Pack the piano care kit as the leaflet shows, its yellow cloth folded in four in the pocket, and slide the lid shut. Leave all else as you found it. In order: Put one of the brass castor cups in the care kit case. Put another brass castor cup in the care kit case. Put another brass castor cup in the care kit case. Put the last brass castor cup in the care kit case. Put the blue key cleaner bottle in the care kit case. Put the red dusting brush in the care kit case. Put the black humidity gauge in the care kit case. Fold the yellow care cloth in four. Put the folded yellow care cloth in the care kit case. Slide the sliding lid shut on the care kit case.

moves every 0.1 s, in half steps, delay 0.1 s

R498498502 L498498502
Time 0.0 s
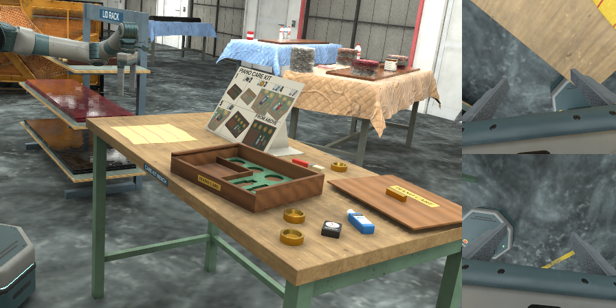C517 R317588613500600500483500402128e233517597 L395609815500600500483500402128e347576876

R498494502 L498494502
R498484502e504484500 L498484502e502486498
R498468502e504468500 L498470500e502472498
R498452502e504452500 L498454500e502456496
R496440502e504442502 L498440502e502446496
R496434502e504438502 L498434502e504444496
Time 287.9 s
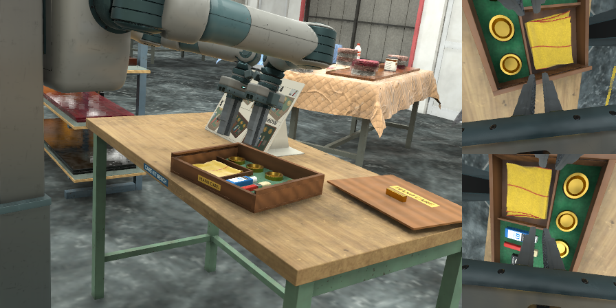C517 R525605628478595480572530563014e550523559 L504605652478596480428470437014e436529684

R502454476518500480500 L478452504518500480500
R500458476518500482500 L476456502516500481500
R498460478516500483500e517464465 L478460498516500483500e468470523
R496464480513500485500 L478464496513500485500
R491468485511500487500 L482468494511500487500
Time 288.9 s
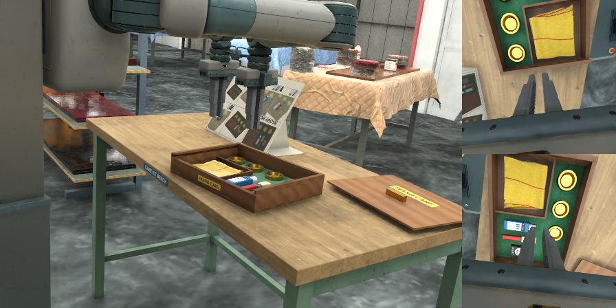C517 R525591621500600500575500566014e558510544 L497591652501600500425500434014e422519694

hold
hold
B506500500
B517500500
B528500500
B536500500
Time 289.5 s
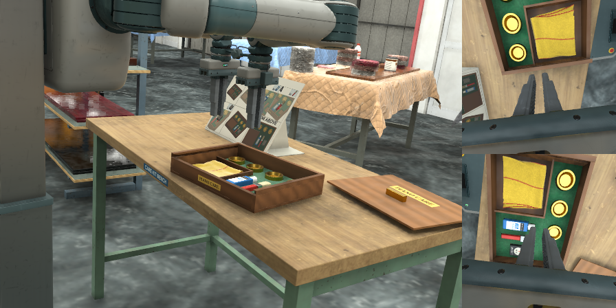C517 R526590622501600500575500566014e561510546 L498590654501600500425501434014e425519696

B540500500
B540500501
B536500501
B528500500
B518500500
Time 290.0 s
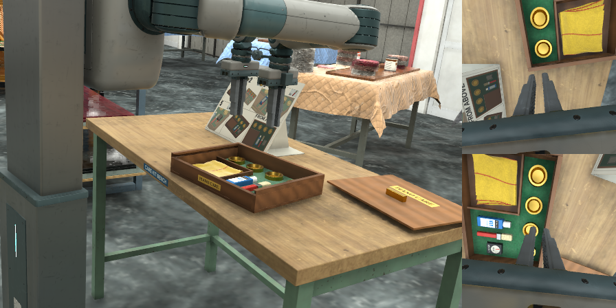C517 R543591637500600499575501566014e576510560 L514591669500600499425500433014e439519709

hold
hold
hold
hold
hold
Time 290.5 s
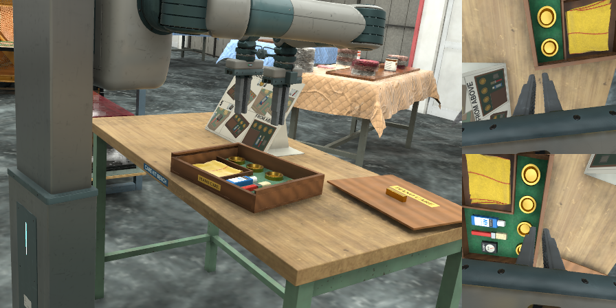C517 R545591639500600500575500566014e579510562 L517591671500600500425500434014e443519712

hold
hold
hold
hold
hold
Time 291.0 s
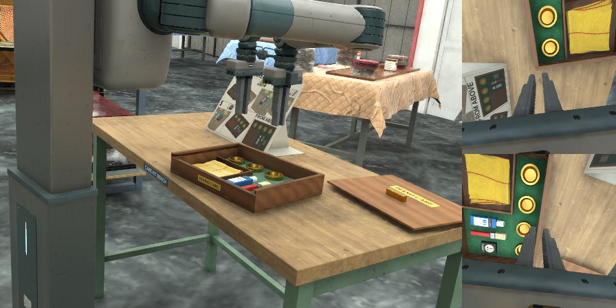C517 R545591640500600500575500566014e579510563 L517591671500600500425500434014e443519712

hold
hold
R513502493500502500536
R528504485
R547508474500504500500
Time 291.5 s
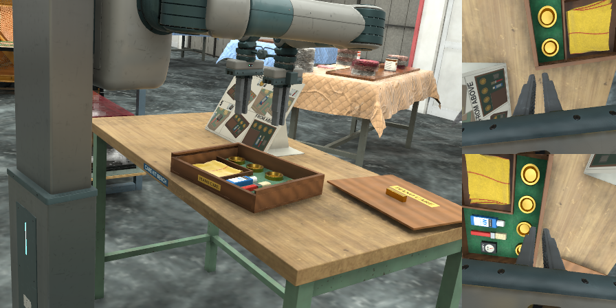C517 R546591639500600500575500566025e579510562 L517591671500600500425500434014e443519712

R559510467500504500500
R574512461500506500500
R583516456500508500500
R591518452500508500500
R597518451500508498500e512508441
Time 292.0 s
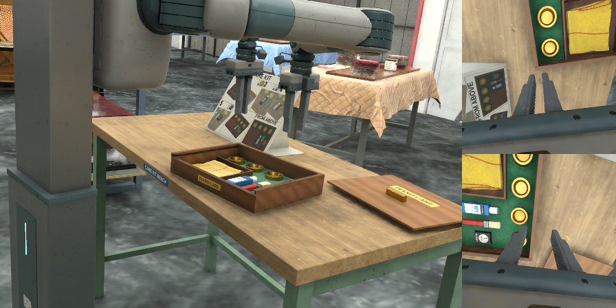C517 R559594633500600499577501563050e582512552 L517591671500600500425500434014e443519712

R599518451500508498500e509506445
R599518453500508498500e507506450
R597518453500508500500e506504456
R597516455500508500500
R597516453500510498500
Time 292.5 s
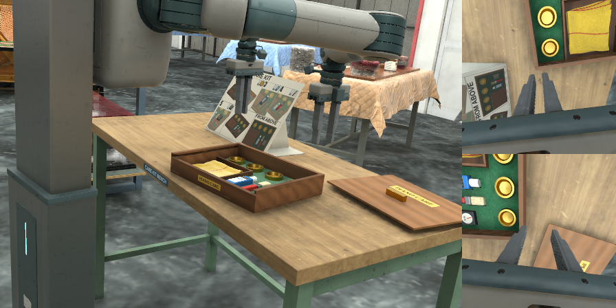C517 R581598623500600500581501559050e584513539 L517591671500600500425500434014e443519712

R597516455500510498500
R595518453500510498500
R595518453500508498500
R595518453500508498500
R595518455500508498500e499510492
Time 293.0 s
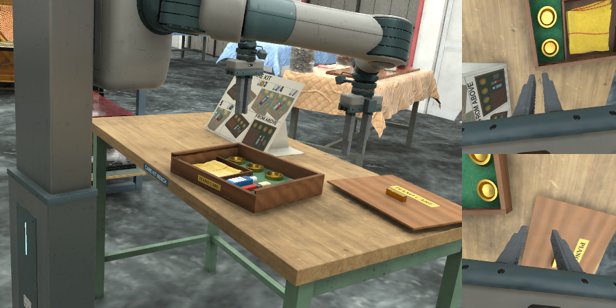C517 R602602613499600499585501553050e585515531 L517591671500600500425500434014e443519712

R594514457500508498500e500508502
R594512457500508498500e499510508
R584512460500508498500e499514512
R574510463e499514514
R557510469500506498500e497512512
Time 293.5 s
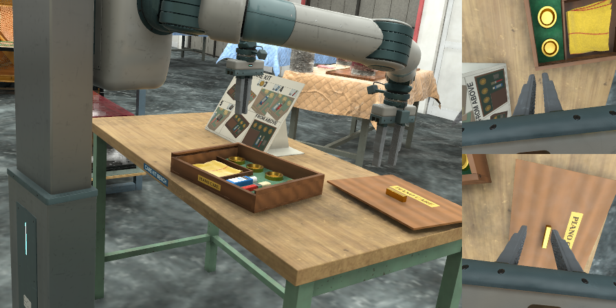C517 R623606603499600500588501548050e585517530 L517591671500600500425500434014e443519712

R542506478
R523502486
hold
R500498498
hold
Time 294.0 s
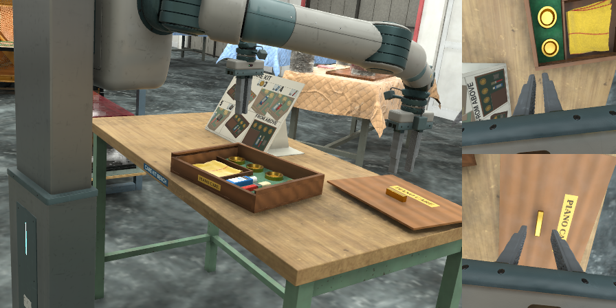C517 R632608599500600500589500545050e584519530 L517591671500600500425500434014e443519712

hold
R498510500500500500478
R498524502
R498542502
R498552502500502500500
R496560500
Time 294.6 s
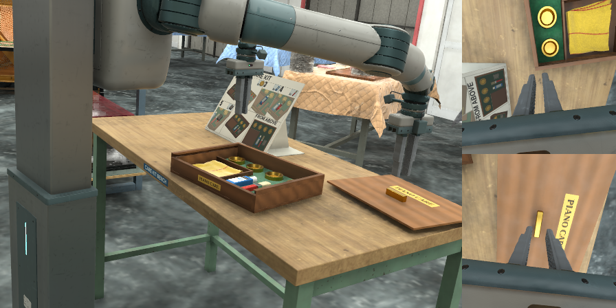C517 R632611599500600500589500545028e584521532 L517591671500600500425500434014e443519712

R496560498
R496552496
R498542498
R498524500
hold
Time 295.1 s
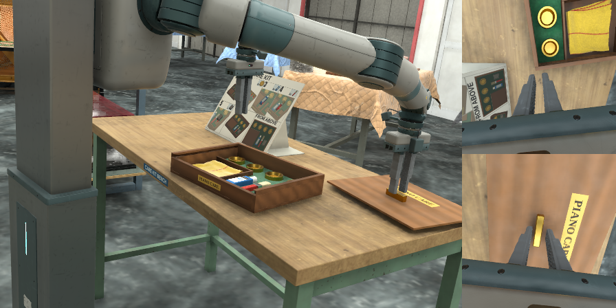C517 R633624598499600500589501545028e583528535 L517591671500600500425500434014e443519712

hold
R498496500
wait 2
R498500500
R498504500
R496508500
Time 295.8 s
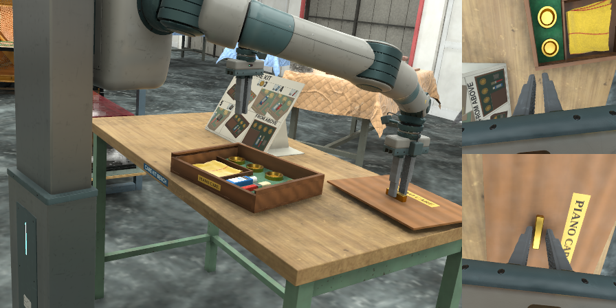C517 R633626599500600500590500545028e582529535 L517591671500600500425500434014e443519712

R496510500
R496510500
R496510500
R496508500
R496496500
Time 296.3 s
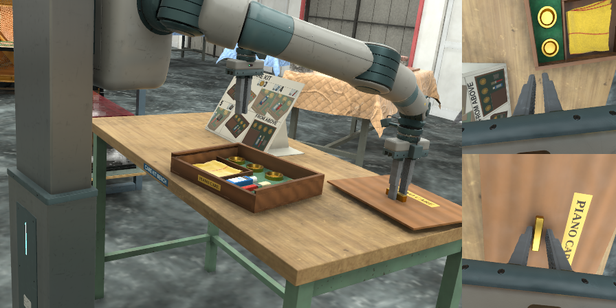C517 R633628599500600500590500545028e582530536 L517591671500600500425500434014e443519712

hold
hold
hold
hold
hold
R492496499500500500493
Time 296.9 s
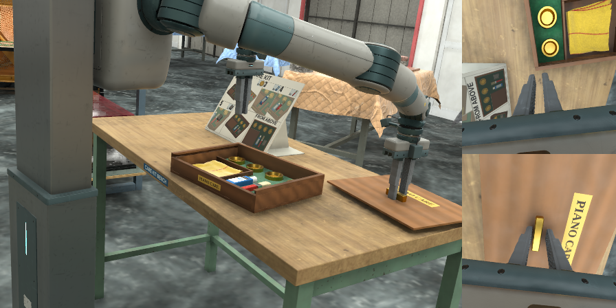C517 R633628599500600500590500545028e582530536 L517591671500600500425500434014e443519712

R490496499
R490496499
hold
hold
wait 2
R496498500500500500479
